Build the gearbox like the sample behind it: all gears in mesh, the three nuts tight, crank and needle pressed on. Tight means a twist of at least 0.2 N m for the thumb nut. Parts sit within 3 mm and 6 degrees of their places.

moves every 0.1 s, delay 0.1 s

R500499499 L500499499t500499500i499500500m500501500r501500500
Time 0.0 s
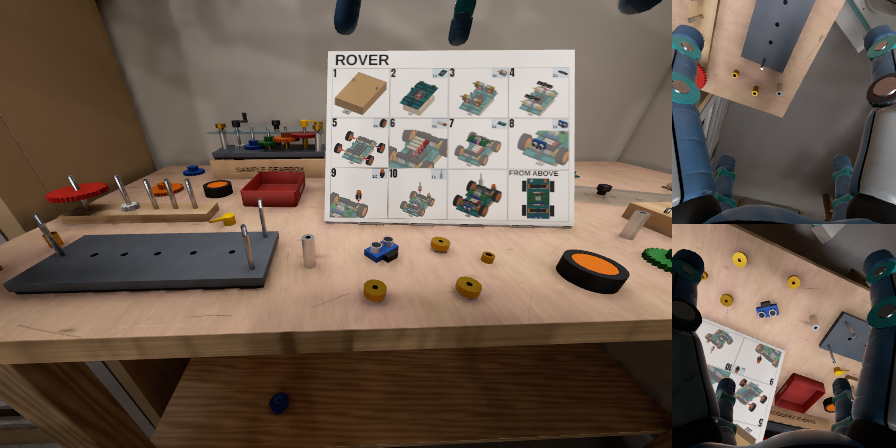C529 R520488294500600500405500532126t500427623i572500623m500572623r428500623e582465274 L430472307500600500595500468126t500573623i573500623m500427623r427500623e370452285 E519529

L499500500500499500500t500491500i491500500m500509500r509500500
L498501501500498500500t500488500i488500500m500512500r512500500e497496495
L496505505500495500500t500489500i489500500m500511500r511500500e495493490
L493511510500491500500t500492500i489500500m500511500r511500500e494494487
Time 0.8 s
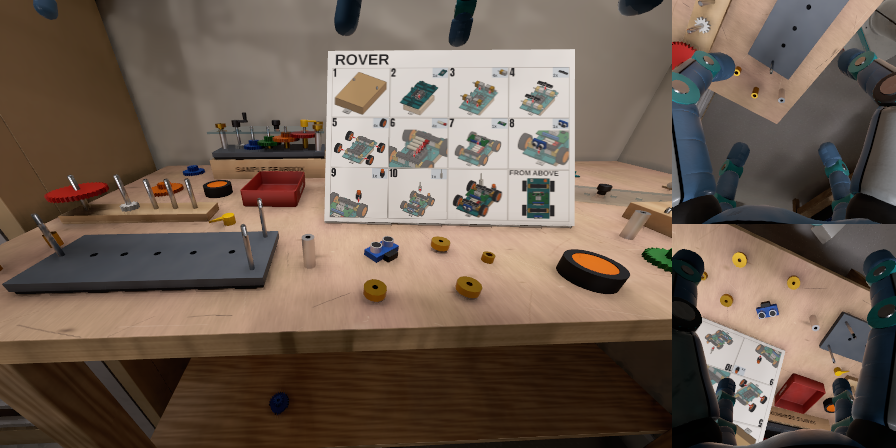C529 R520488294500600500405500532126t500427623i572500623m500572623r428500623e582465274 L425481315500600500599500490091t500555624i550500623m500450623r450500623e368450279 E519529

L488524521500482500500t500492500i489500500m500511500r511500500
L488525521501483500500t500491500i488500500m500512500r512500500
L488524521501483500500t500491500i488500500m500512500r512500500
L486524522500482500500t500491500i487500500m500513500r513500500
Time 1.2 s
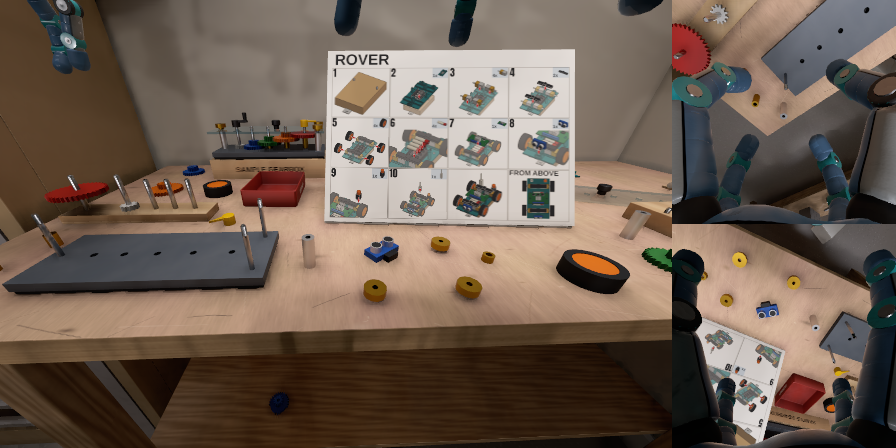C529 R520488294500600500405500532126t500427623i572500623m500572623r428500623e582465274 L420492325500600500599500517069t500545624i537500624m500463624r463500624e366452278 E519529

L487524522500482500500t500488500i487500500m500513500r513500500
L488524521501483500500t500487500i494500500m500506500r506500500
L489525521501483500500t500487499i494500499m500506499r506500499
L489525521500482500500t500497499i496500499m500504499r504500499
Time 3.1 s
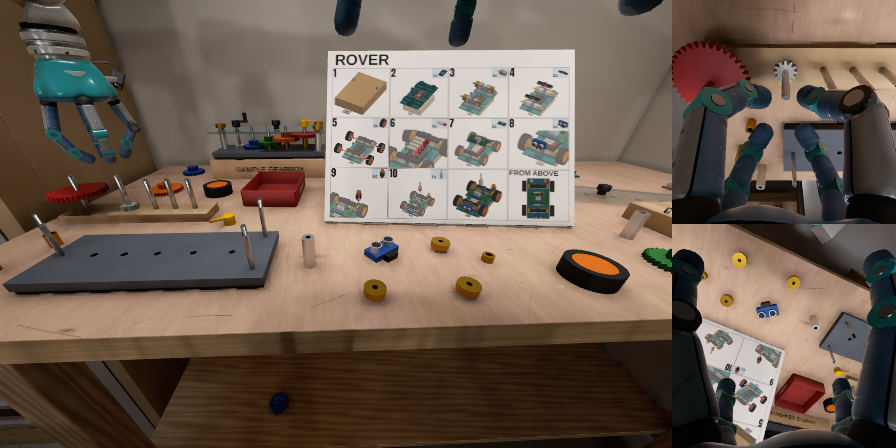C529 R520488294500600500405500532126t500427623i572500623m500572623r428500623e582465274 L407521348500600500567500574030t500522623i521500623m500479623r479500623e369467286 E519529

hold
hold
L500504499
L500509499
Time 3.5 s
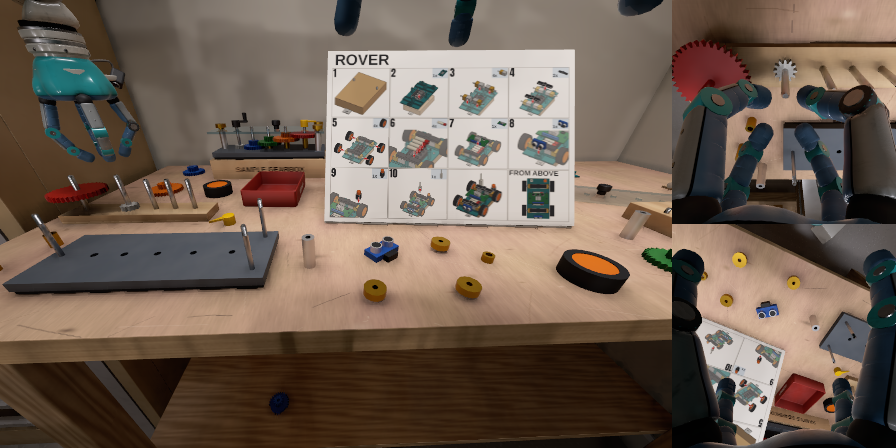C529 R520488294500600500405500532126t500427623i572500623m500572623r428500623e582465274 L407520348500600500567500574030t500522623i521500623m500479623r479500623e369467286 E519529

L501514498
L501517497
L500514498
L499510499
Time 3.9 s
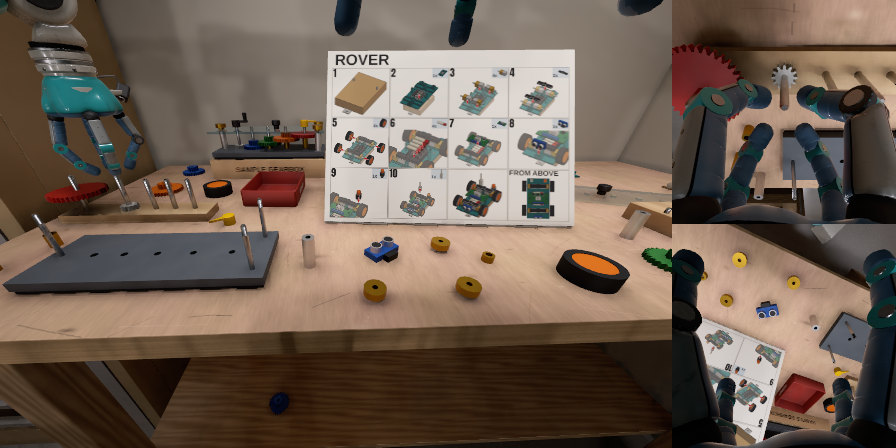C529 R520488294500600500405500532126t500427623i572500623m500572623r428500623e582465274 L407527347500600500567500574030t500522623i521500623m500479623r479500623e369469286 E519529

L499506499
L500503499
hold
L500499499
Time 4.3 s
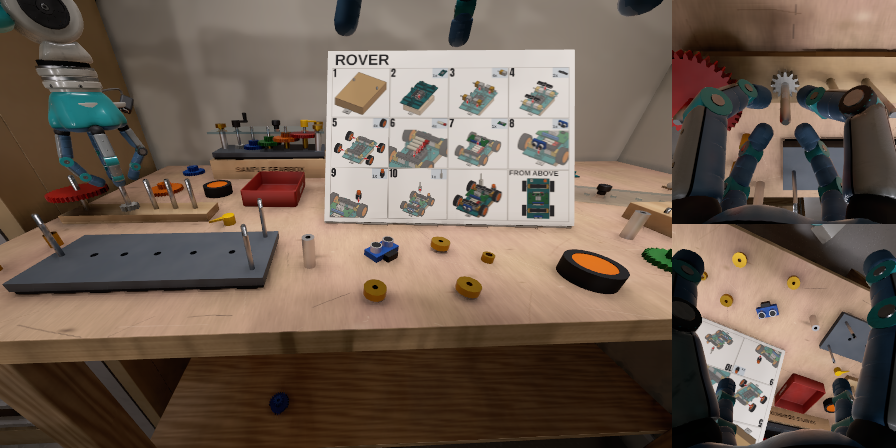C529 R520488294500600500405500532126t500427623i572500623m500572623r428500623e582465274 L407531347500600500567500574030t500522623i521500623m500479623r479500623e369471286 E519529

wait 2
Lt500496500i497500500m500503500r503500500
Lt500495500i496500500m500504500r504500500
Li496500500m500504500r504500500
Lt500495500i496500500m500504500r504500500
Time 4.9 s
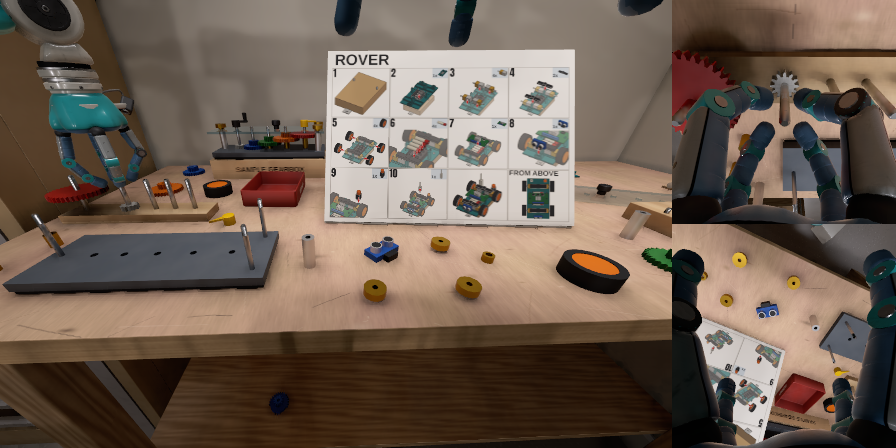C529 R520488294500600500405500532126t500427623i572500623m500572623r428500623e582465274 L407531347500600500567500574023t500518623i519500623m500481623r481500623e369471286 E519529

Lt500495500i496500500m500504500r504500500
Lt500495500i496500500m500504500r504500500
Lt500495500i495500500m500505500r505500500
Lt500495500i495500500m500505500r505500500
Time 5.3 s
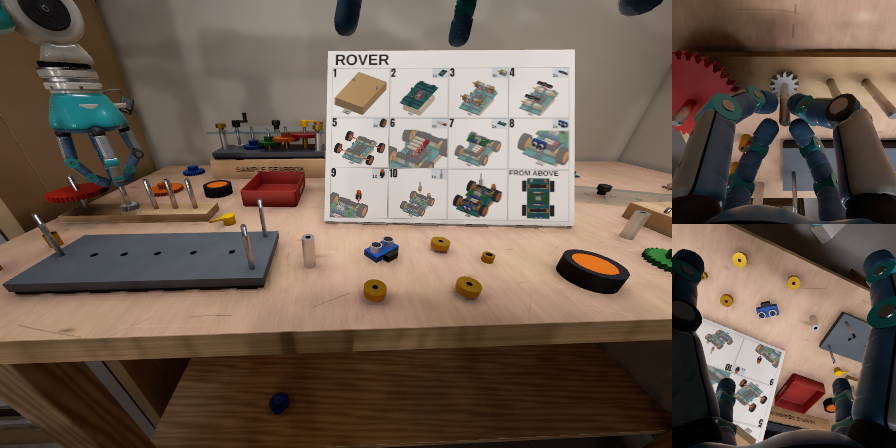C529 R520488294500600500405500532126t500427623i572500623m500572623r428500623e582465274 L407531347500600500567500574013t500512623i515500623m500485623r485500623e369471286 E519529

Lt500495500i495500500m500505500r505500500
Lt500495500i495500500m500505500r505500500
Lt500499500i495500500m500501500r505500500
Lt500501500i494500500r506500500
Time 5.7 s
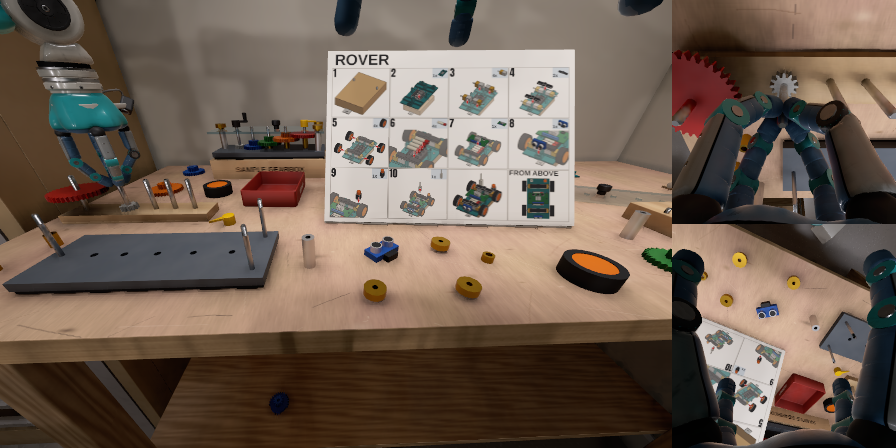C529 R520488294500600500405500532126t500427623i572500623m500572623r428500623e582465274 L407531347500600500567500574005t500508624i510500624m500489624r490500624e369471286 E519529

Lt500493496i491500495m500511495r509500495
Lt500486492i483500488m500519488r517500488
Lt500482488i476500481m500525482r524500481
hold
Lt500484490i477500484r522500484
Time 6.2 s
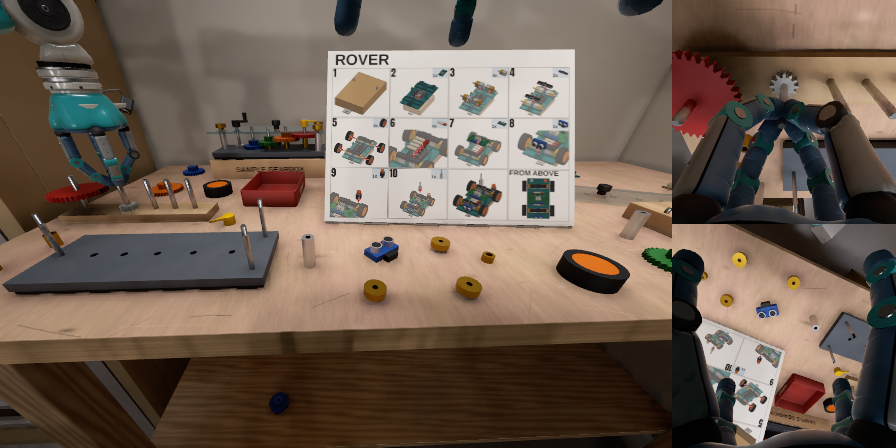C529 R520488294500600500405500532126t500427623i572500623m500572623r428500623e582465274 L407531347500600500567500574002t500506623i508500623m500491623r492500623e368471286 E519529

Lt500485490m500524483
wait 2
L500497500
L500496501
L501494501
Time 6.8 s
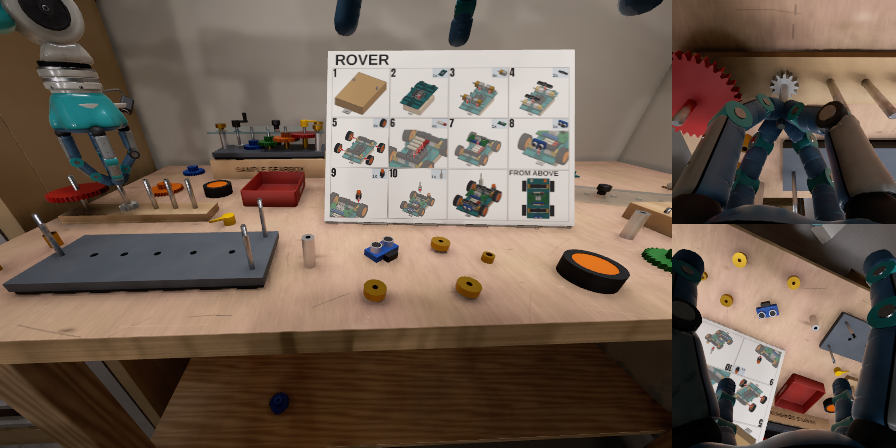C529 R520488294500600500405500532126t500427623i572500623m500572623r428500623e582465274 L407531347500600500567500574002t500506622i508500623m500491623r493500623e369471286 E519529

L501494500
L501494500
hold
hold
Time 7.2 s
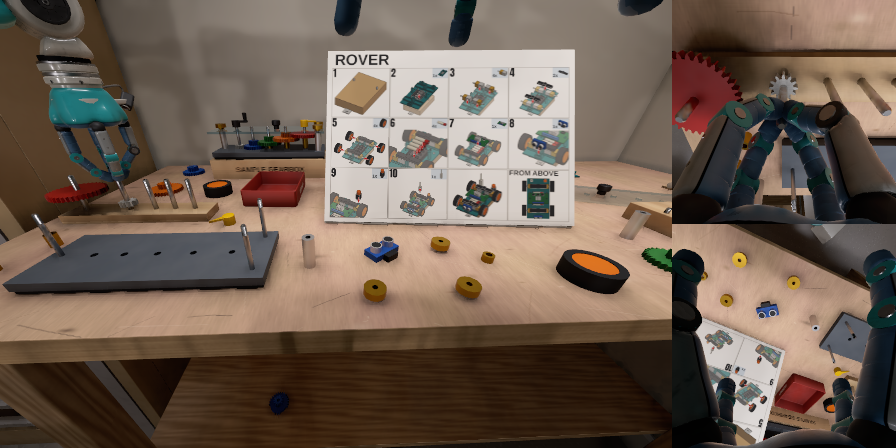C529 R520488294500600500405500532126t500427623i572500623m500572623r428500623e582465274 L407529348500600500567500574002t500506622i508500623m500491623r493500623e369470287 E519529

L500498499
hold
Li478499484m500525483r521499485
L500497499
L500496499
L500495500
L500493500
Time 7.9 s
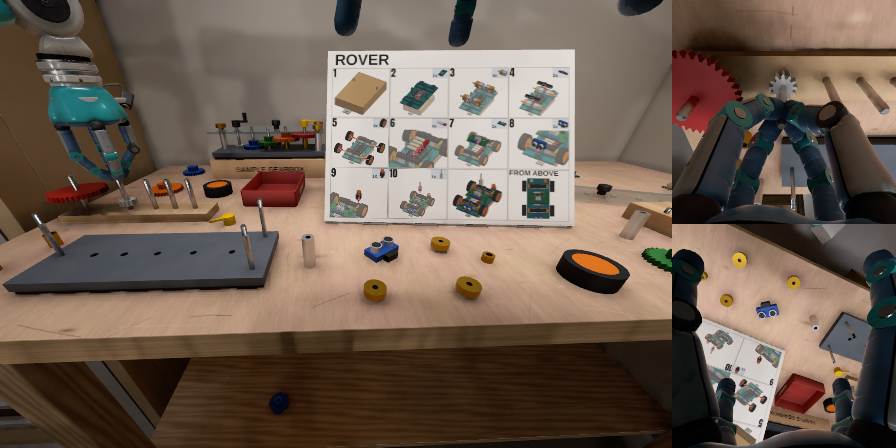C529 R520488294500600500405500532126t500427623i572500623m500572623r428500623e582465274 L408528348500600500567500574002t500506622i508500623m500491623r493500623e369470287 E519529

L500491499
L500488499
L500487498t500484490i478499485m500525482r521499486
L501487496i478499485r521499486
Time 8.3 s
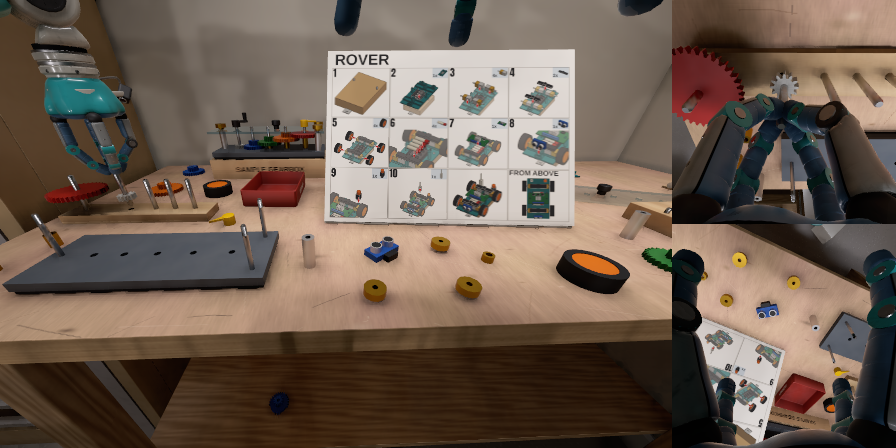C529 R520488294500600500405500532126t500427623i572500623m500572623r428500623e582465274 L408525348500600500567500574002t500506622i508500623m500491623r493500623e369469287 E519529

L502488492i478499485r521499486
L505491486i478499485r521499486
L508495480i478499485r521499486
L511498475i478499485r521499486
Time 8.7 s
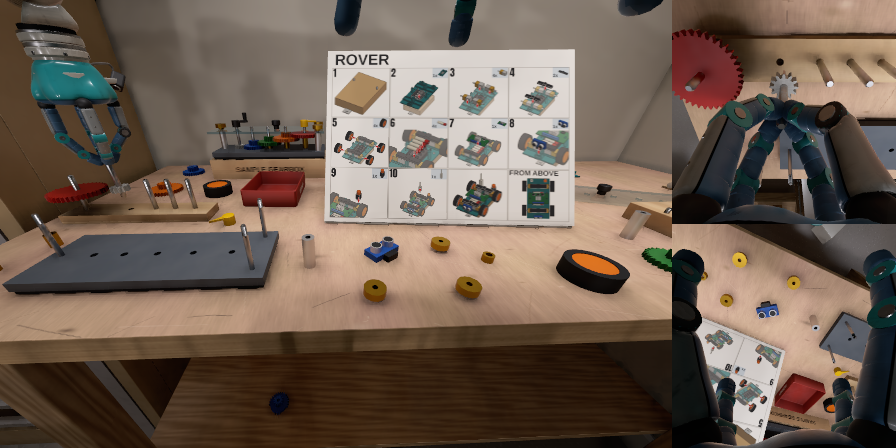C529 R520488294500600500405500532126t500427623i572500623m500572623r428500623e582465274 L409521344500600500567500574002t500506623i508500623m500491623r493500623e368466285 E519529

L512499472i478499485r521498486
L512498470i478498485r521498486
L512497470i478498485r521498486
L512497470t500484489i478498485m500526481r521498486
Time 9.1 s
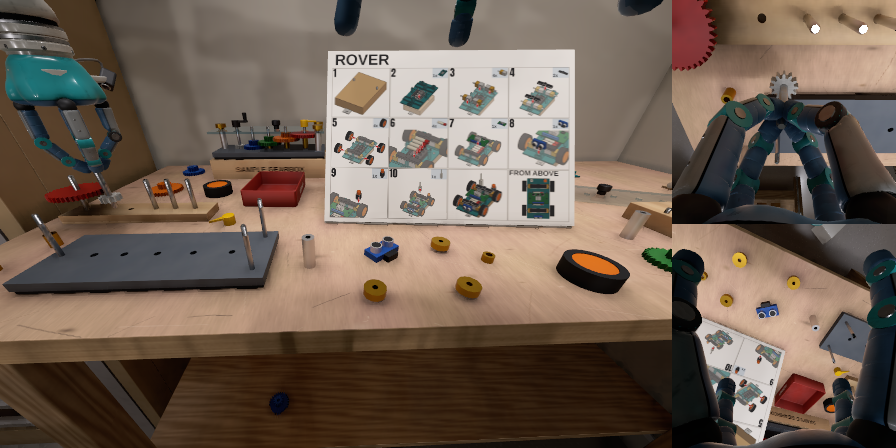C529 R520488294500600500405500532126t500427623i572500623m500572623r428500623e582465274 L414521333500600500567500574002t500506623i508500623m500491623r493500623e365461280 E519529

L512498470i479498485r521498486
L512498472i479498485r521498486
L511499474i479498485r521498486
L508502478i479498485r520498486
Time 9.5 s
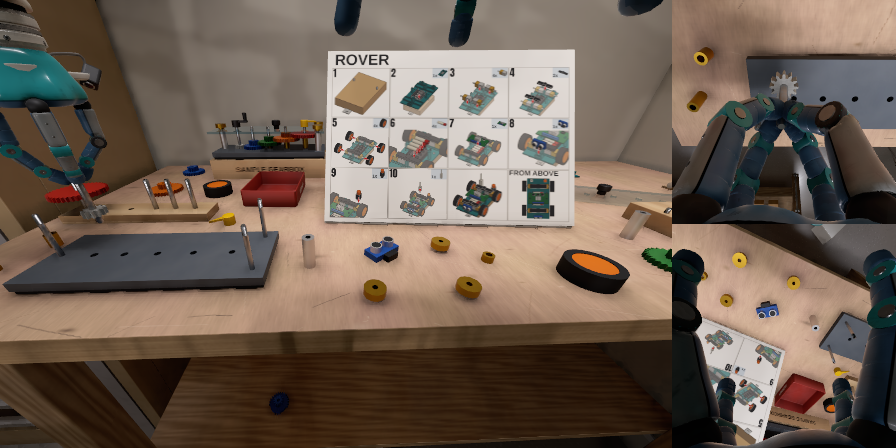C529 R520488294500600500405500532126t500427623i572500623m500572623r428500623e582465274 L420521320500600500567500574002t500506623i508500623m500491623r493500623e364455275 E519529

L506504482i479498485r520498486
L504504488i479498485r520498486
L501504494i479498485r520498486
L500503498i479498485r520498486
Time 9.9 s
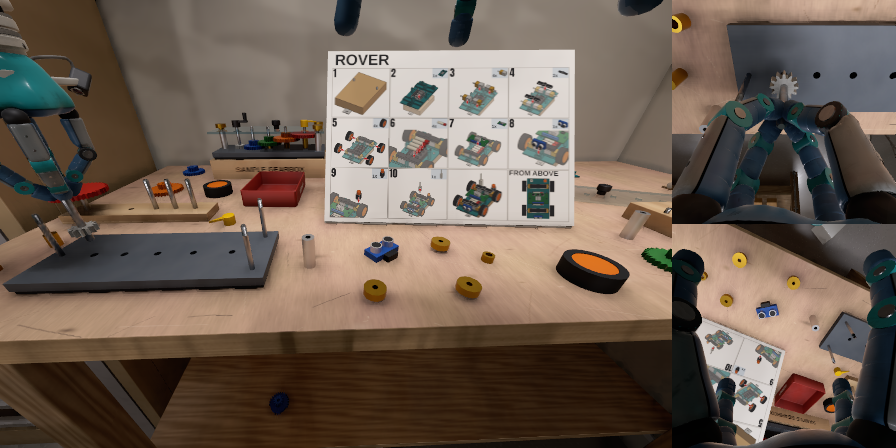C529 R520488294500600500405500532126t500427623i572500623m500572623r428500623e582465274 L423523313500600500567500574002t500506623i508500623m500491623r493500623e364453274 E519529

L499501499i479498485r520498486
Li479498485r520498486
Li479498485r520498486
Li479498485r520498486
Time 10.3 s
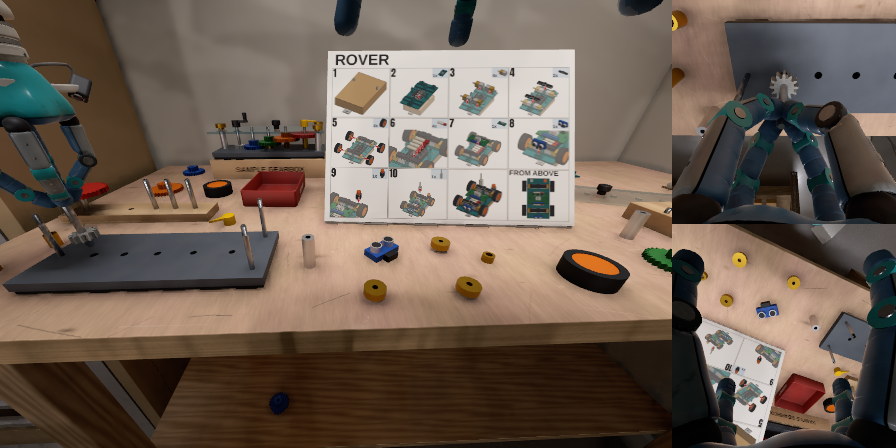C529 R520488294500600500405500532126t500427623i572500623m500572623r428500623e582465274 L423524312500600500567500574002t500506623i508500623m500491623r493500623e364453273 E519529

Li479498485r520498486
Li479497485m501526480r520497486
L500499499i479497485r520497486
L501500499500500501500i479497485r520497487
L501502498499500502500i479497485r519497487
L501503499499500502500i479497485r519497487
L500503500i479497485r519497487
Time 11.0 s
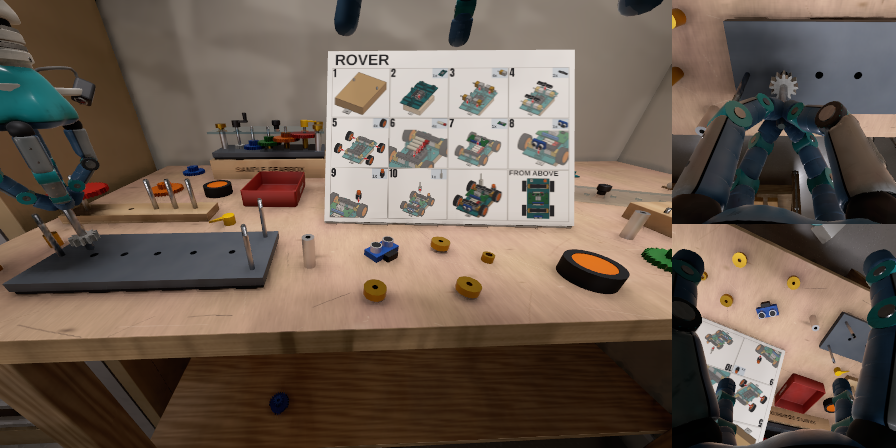C529 R520488294500600500405500532126t500427623i572500623m500572623r428500623e582465274 L423526312498600499567502574002t500506623i508500623m500491623r493500623e364455275 E519529

L500502499499500501500i479497486m501527480r519497487
Li479497486m501527480r519497487
L500499500i479497486m501527480r519497487
Li479497486m501527480r519497487
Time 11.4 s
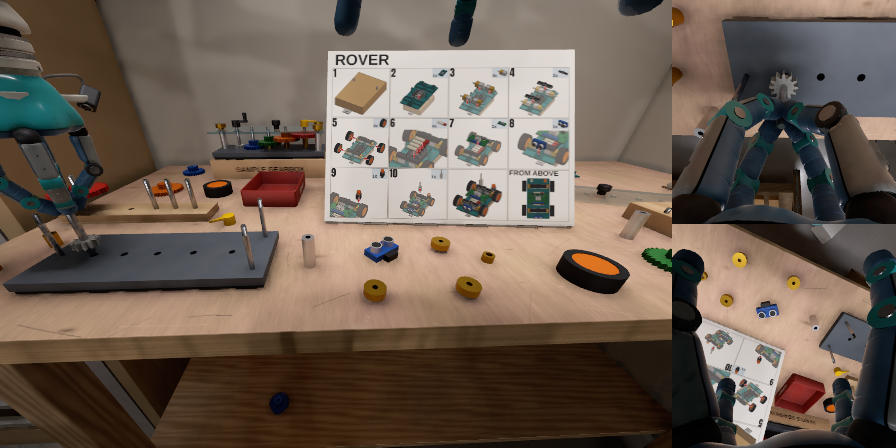C529 R520488294500600500405500532126t500427623i572500623m500572623r428500623e582465274 L423527312497600498567504574002t500506623i508500623m500491623r493500623e364458276 E519529

Li479497486m501527480r519497487
Li479497486m501527480r519497487
Li479497486m501527480r519497488
L500499499i479497486m501527480r519497488
L500500499i479497486m501527480r519497488
Li479497486m501527480r519497487
L499500499i479497486m501527480r519497487
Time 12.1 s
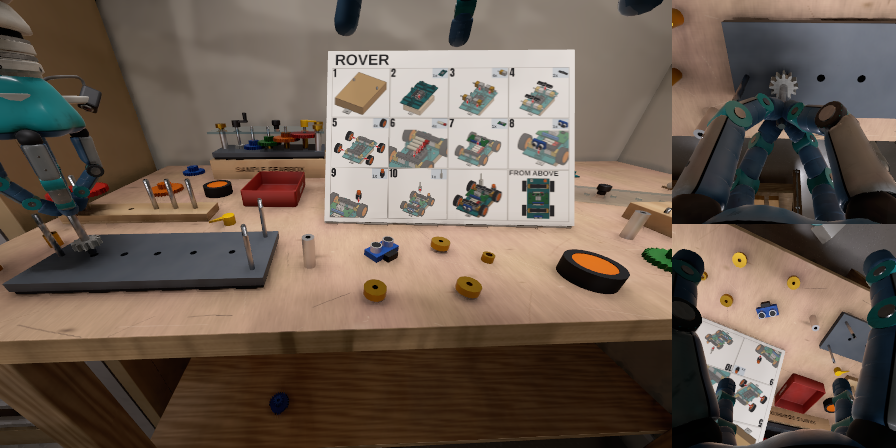C529 R520488294500600500405500532126t500427623i572500623m500572623r428500623e582465274 L423527312497600498567504574002t500506623i508500623m500491623r493500623e364458276 E519529

L499501499i479497486m501527480r519497488
L499501499i479497486m501527480r519497488
L500501499i479497486m501527480r519497488
L500501499i479497486m501527480r519496488
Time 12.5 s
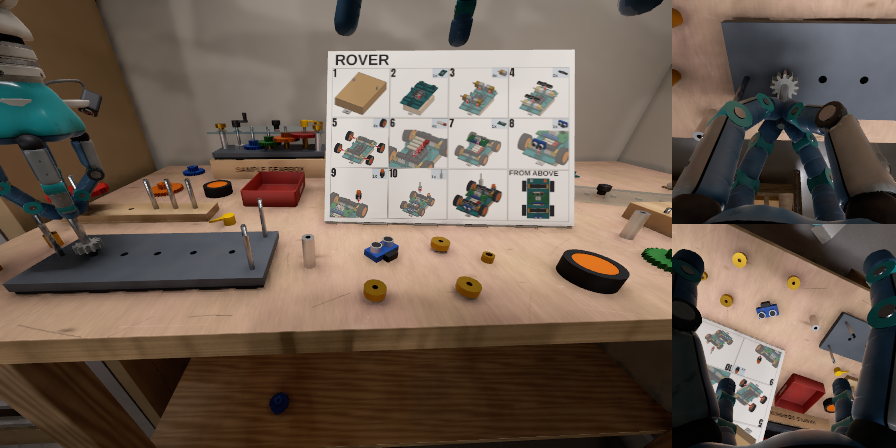C529 R520488294500600500405500532126t500427623i572500623m500572623r428500623e582465274 L423528312497600498567504574002t500506623i508500623m500491623r493500623e364458276 E519529

L500501499i479497486m501527479r519496487
L500501500i479497486m501527479r519496488
L500501501i479496486m501527479r519496488
L500501500i479496486m501527479r519496488
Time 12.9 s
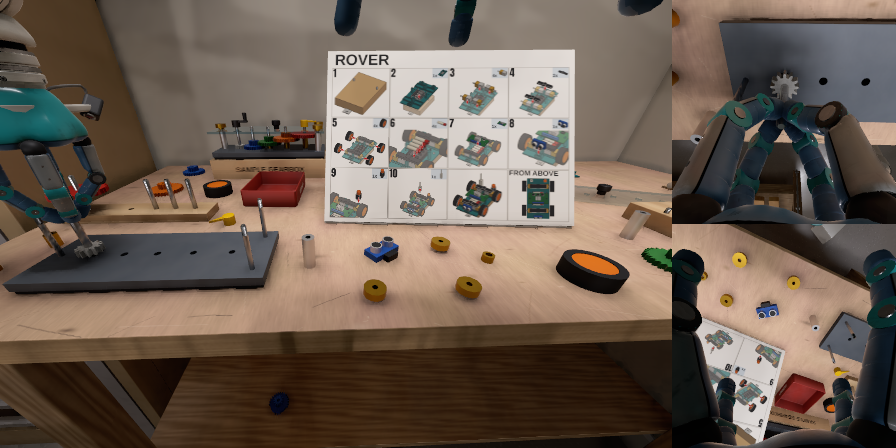C529 R520488294500600500405500532126t500427623i572500623m500572623r428500623e582465274 L423530312497600498567504574002t500506623i508500623m500491623r493500623e364459277 E519529

L500501499i479496486m501527479r519496488
L500500499i479496486m501527479r519496488
L500499499i479496486m501527479r519496488
Li480496486m501527479r519496488
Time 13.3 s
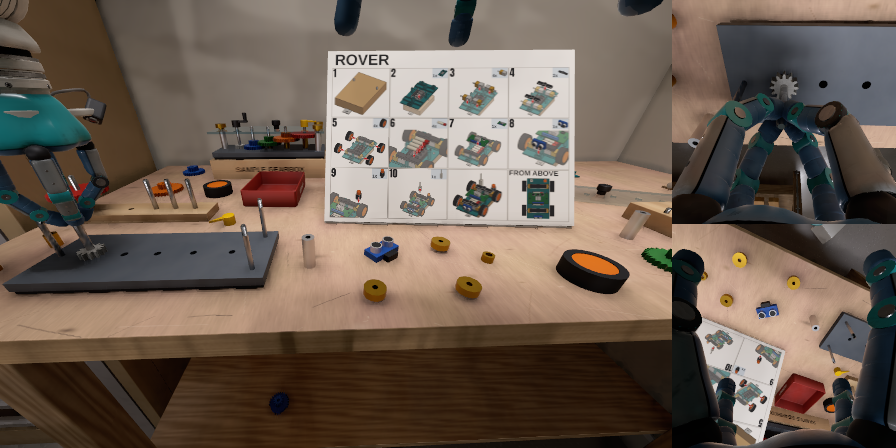C529 R520488294500600500405500532126t500427623i572500623m500572623r428500623e582465274 L423531312497600498567504574002t500506623i508500623m500491623r493500623e364460277 E519529

Li480496486m501527479r519496488
Li480496486m501527479r518496488
Li480496487m501527479r518496488
Lt500487492i484498490m501522485r514498491
Lt500496498i494499497m500508496r505499498
Lt500501500i501500500m500499500r499500500
Lt500502500i502500500m500498500r498500500
Lt500503500i503500500m500497500r497500500
Lt500504500i504500500m500497500r496500500
Lt500512500i511500500m500489500r489500500
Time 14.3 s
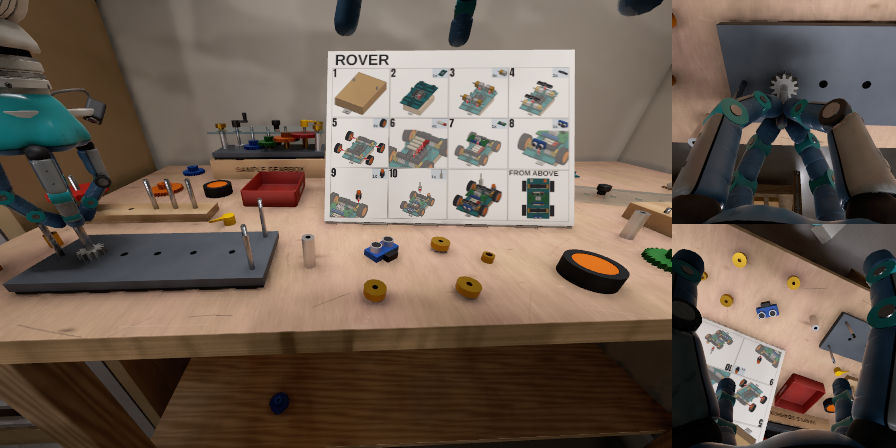C529 R520488294500600500405500532126t500427623i572500623m500572623r428500623e582465274 L423531312497600498567504574008t500509623i511500623m500487623r490500623e364460277 E519529

Li509500500m500492500
hold
hold
hold
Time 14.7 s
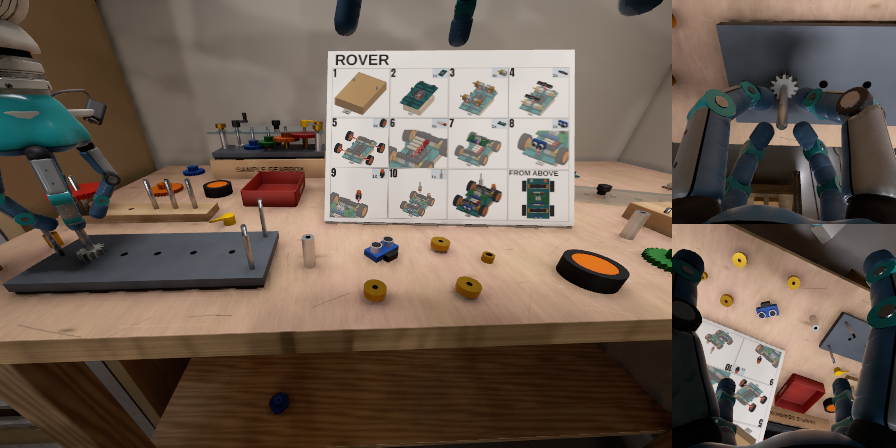C529 R520488294500600500405500532126t500427623i572500623m500572623r428500623e582465274 L423531312497600498567504574028t500520623i520500623m500479623r480500623e364460277 E519529

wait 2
L500495499
L500490498
L500485498
L501482498
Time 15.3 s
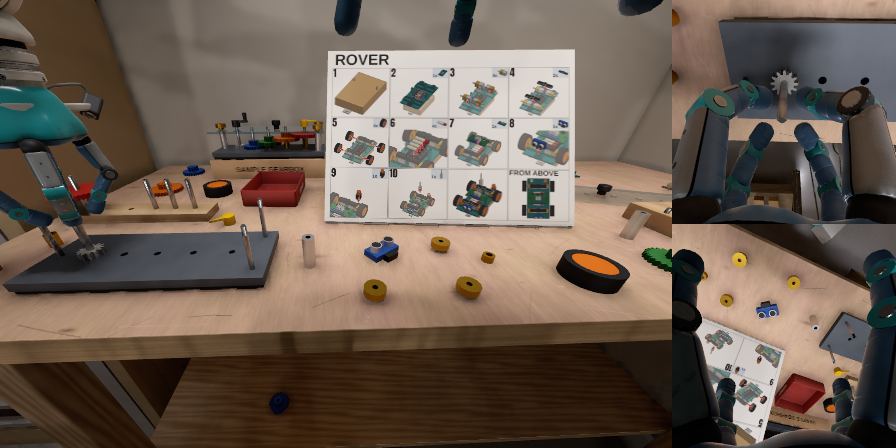C529 R520488294500600500405500532126t500427623i572500623m500572623r428500623e582465274 L423528312497600498567504574028t500521623i520500623m500479623r479500623e364459276 E519529

L501484499
L500488499
L500493499
hold
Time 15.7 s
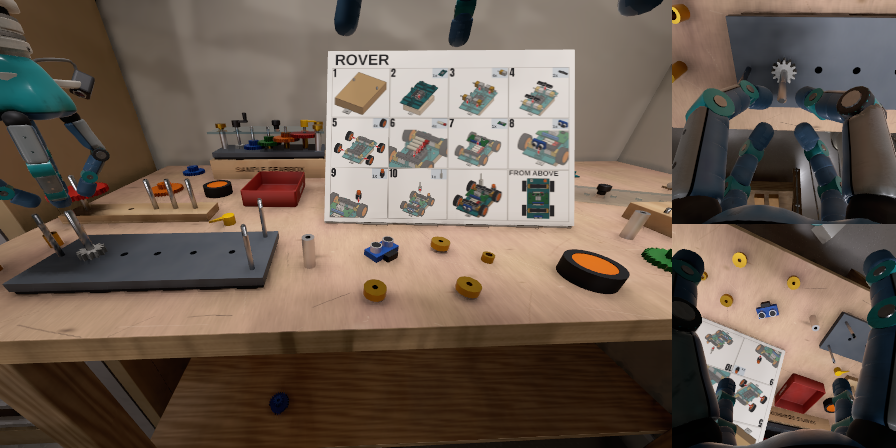C529 R520488294500600500405500532126t500427623i572500623m500572623r428500623e582465274 L423523312497600498567504575028t500521623i520500623m500479623r479500623e364456275 E519529

hold
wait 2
L499498503
L498498507
L498498514
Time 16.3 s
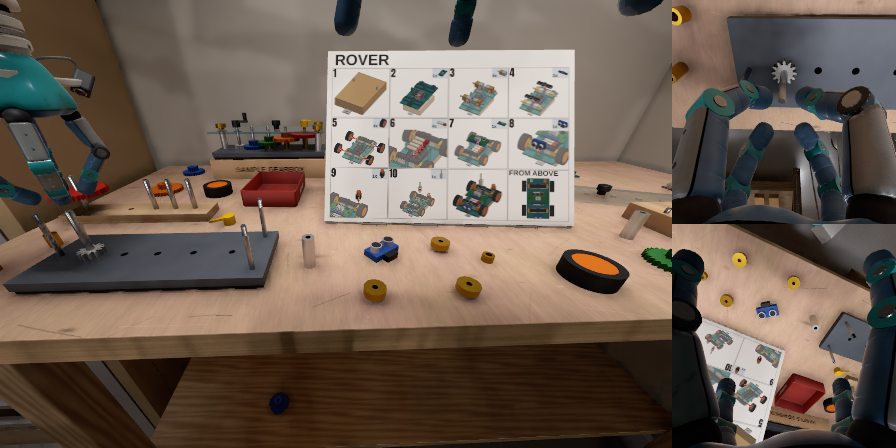C529 R520488294500600500405500532126t500427623i572500623m500572623r428500623e582465274 L423523312497600498567504574028t500521623i520500623m500479623r479500623e364456276 E519529

L497497520501500500500
L496497527501500499500
L495497531e505512513
L495498533501500499500
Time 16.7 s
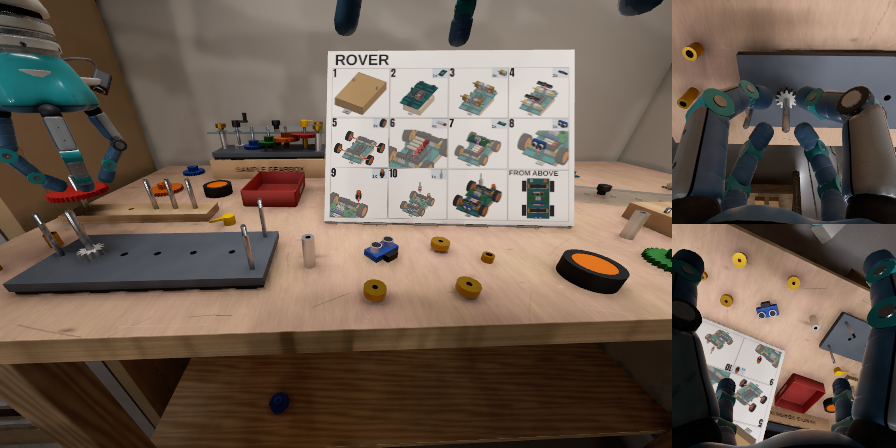C529 R520488294500600500405500532126t500427623i572500623m500572623r428500623e582465274 L422522322498600498567503574028t500521623i520500623m500479623r479500623e365460279 E519529

L495498534
L495498533
L496497532501500499500
L496499529
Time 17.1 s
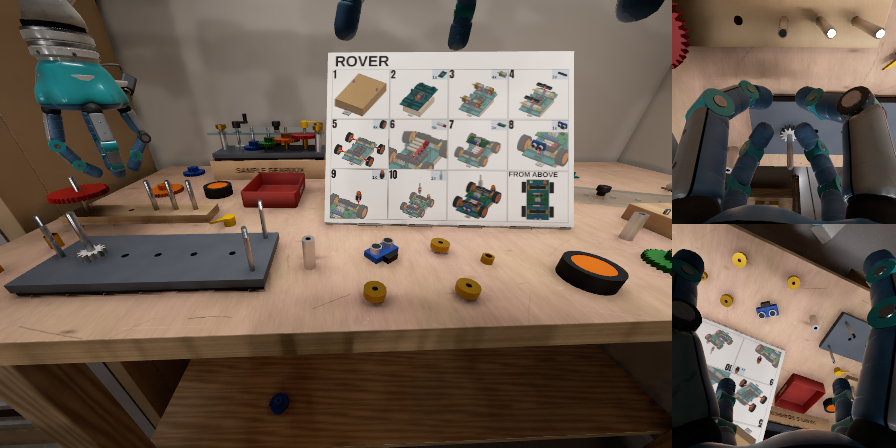C529 R518491293500600500406500534126t500427623i572500623m500572623r428500623e580468272 L418524338499600499568502573028t500521623i520500623m500479623r479500623e366469287 E519529

L496501525
L497503518
L499505510
L500507504501500500500
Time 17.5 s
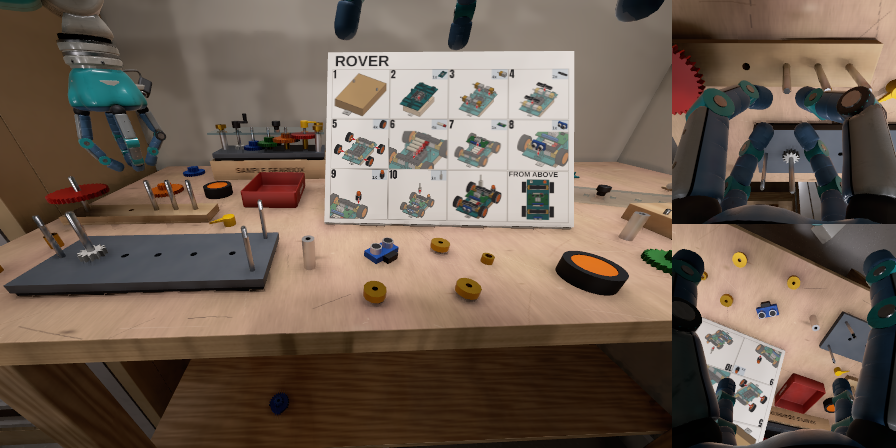C529 R518491293500600500406500534126t500427623i572500623m500572623r428500623e580468272 L417526348499600499568501573028t500521623i520500623m500479623r479500623e370474293 E519529

L500507501
L500504500
L500501500
L500500499
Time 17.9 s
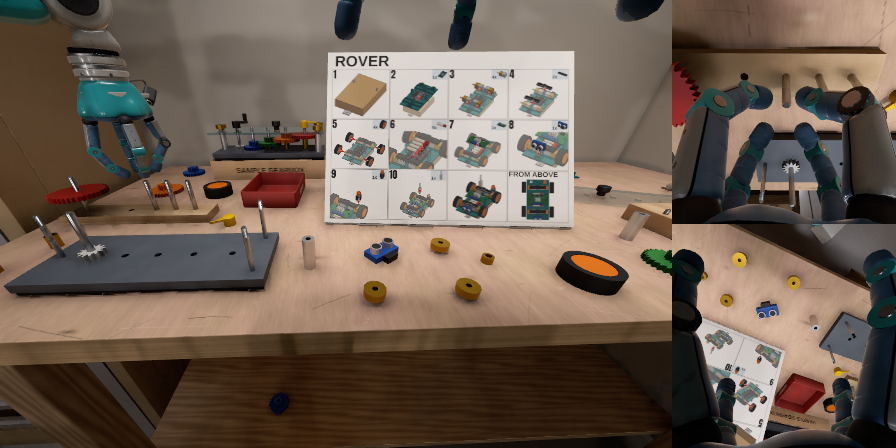C529 R518491293500600500406500534126t500427623i572500623m500572623r428500623e580468272 L417529349499600500568500573028t500521623i520500623m500479623r479500623e371476293 E519529

hold
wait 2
L501499499
L501501498
L502504498
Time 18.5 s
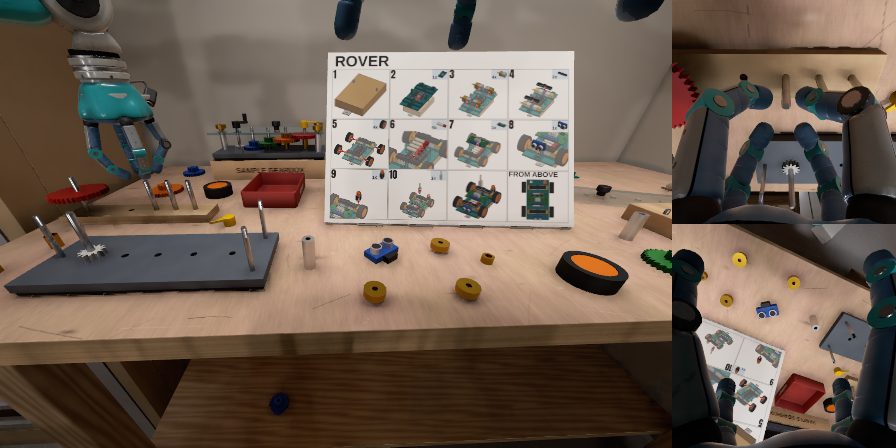C529 R518491293500600500406500534126t500427623i572500623m500572623r428500623e580468272 L417530349499600500568500573028t500521623i520500623m500479623r479500623e371476293 E519529

L502506498
L501507498
L500508498
L500506499
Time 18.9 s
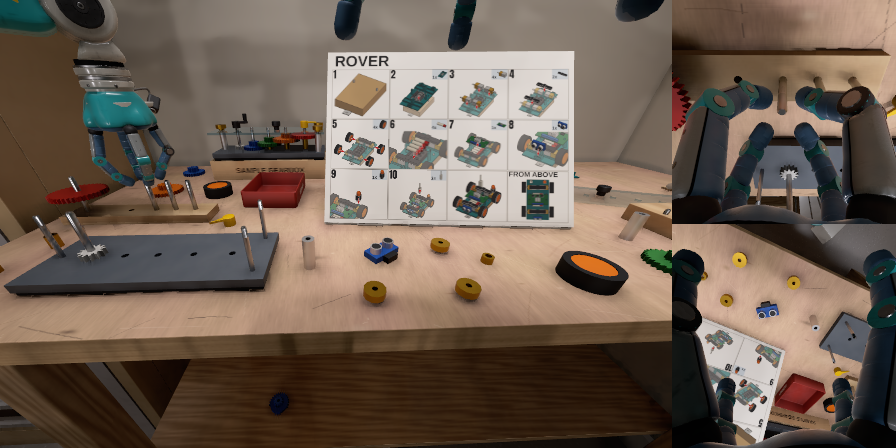C529 R518491293500600500406500534126t500427623i572500623m500572623r428500623e580468272 L418533348499600500568500573028t500521623i520500623m500479623r479500623e371477293 E519529

L500503500
L500501500
hold
hold
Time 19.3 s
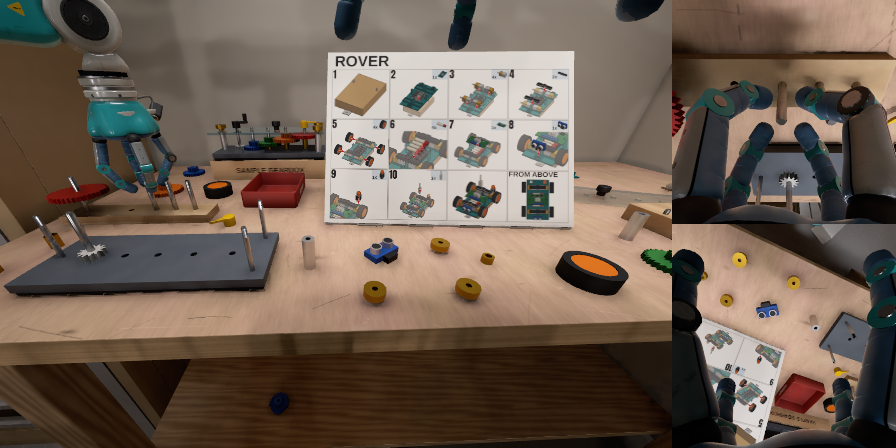C529 R518491293500600500406500534126t500427623i572500623m500572623r428500623e580468272 L418535348499600500568500573028t500521623i520500623m500479623r479500623e371478293 E519529

hold
Lt500495500i495500500m500505500r505500500
hold
Lt500495500i495500500m500505500r505500500
Lt500495500i495500500m500506500r505500500
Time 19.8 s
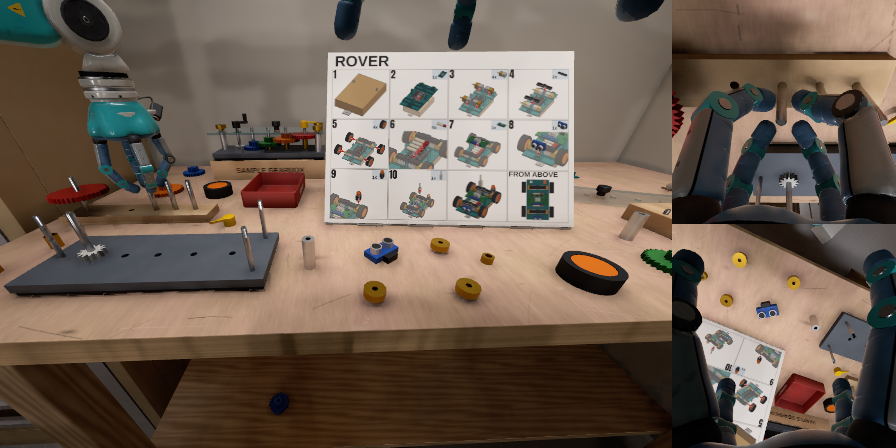C529 R518491293500600500406500534126t500427623i572500623m500572623r428500623e580468272 L418535348499600500568500573020t500516623i517500623m500483623r483500623e371478293 E519529

Lt500495500i495500500m500505500r505500500
Lt500495500i495500500m500506500r506500500
Lt500495500i494500500m500506500r506500500
Lt500495500i494500500m500506500r506500500
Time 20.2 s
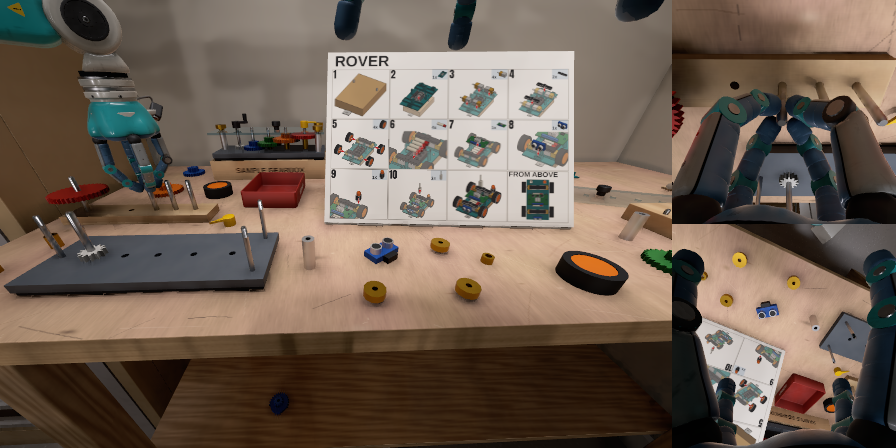C529 R518491293500600500406500534126t500427623i572500623m500572623r428500623e580468272 L418535348499600500568500573009t500510623i512500624m500489624r488500624e371478293 E519529

Lt500495500i494500499m500506499r506500499
Lt500499499i497500498m500503498r503500498
Lt500495497i491500495m500510495r509500495
Lt500490493i485500490m500516490r514500491
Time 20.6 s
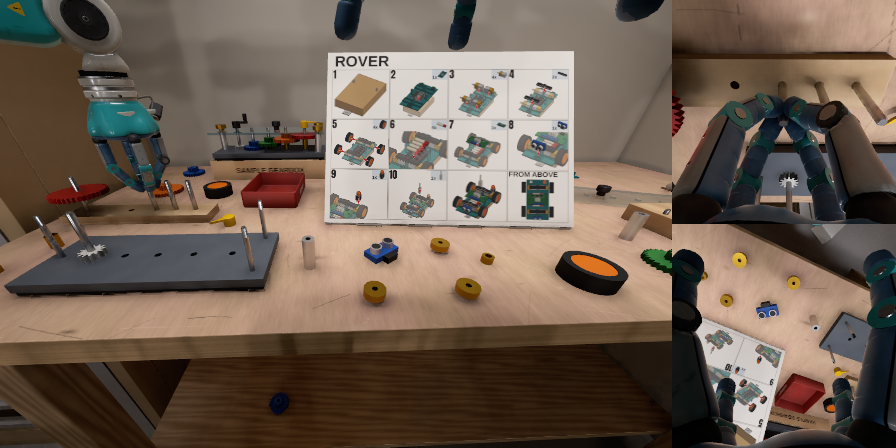C529 R518491293500600500406500534126t500427623i572500623m500572623r428500623e580468272 L418535348499600500568500573005t500509624i509500624m500490624r491500624e371478293 E519529

L500498499t500488492i482500488m500519488r517500489
Li482500489
Lt500489494i483500490m500518489r516500490
hold
hold
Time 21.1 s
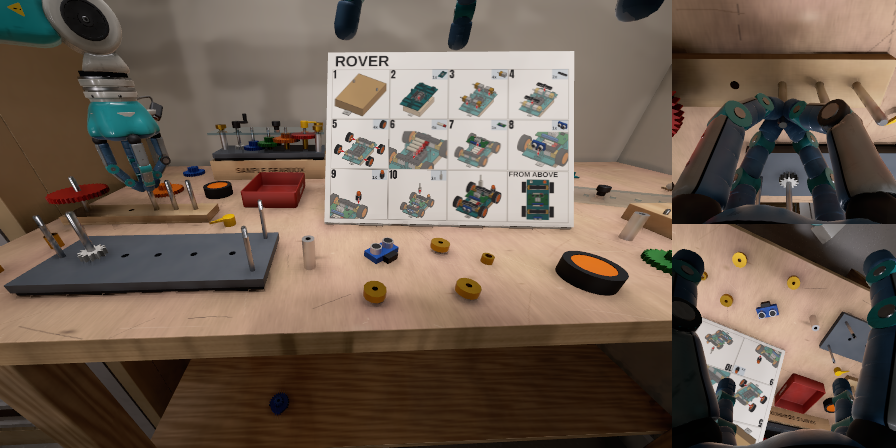C529 R518491293500600500406500534126t500427623i572500623m500572623r428500623e580468272 L418535348499600500568500573003t500507623i508500623m500491624r492500623e371478293 E519529

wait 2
L500496500
L500495500
L500494500
L499493500
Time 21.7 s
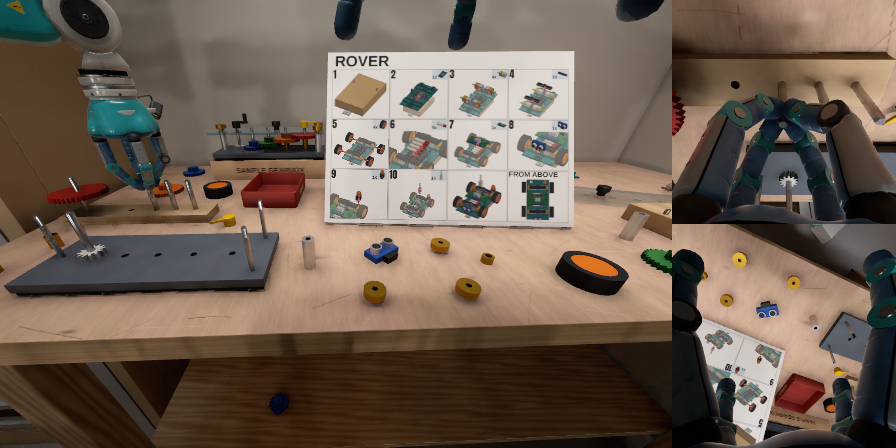C529 R518491293500600500406500534126t500427623i572500623m500572623r428500623e580468272 L418535348499600500568500573003t500507623i508500623m500491624r492500623e371478293 E519529

L499491500
L500489499
L501488498
L501487498
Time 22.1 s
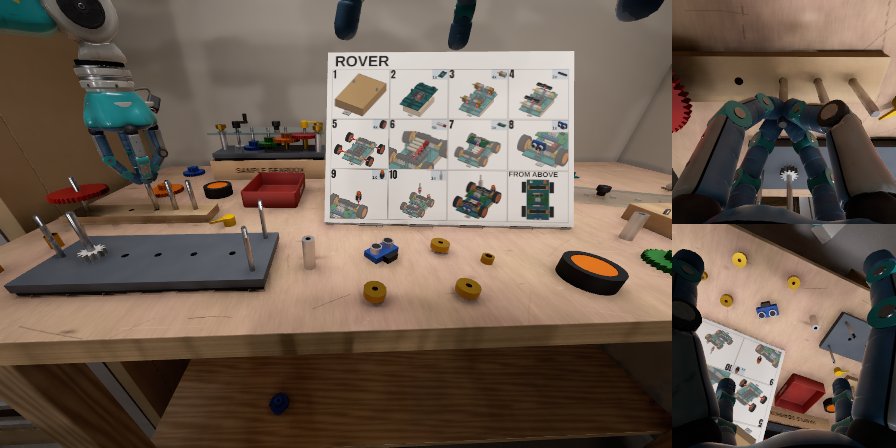C529 R518491293500600500406500534126t500427623i572500623m500572623r428500623e580468272 L418532349499600500568500573003t500507623i508500623m500491624r492500623e371477293 E519529

L501487495
L502487491
L506490485
L509493478
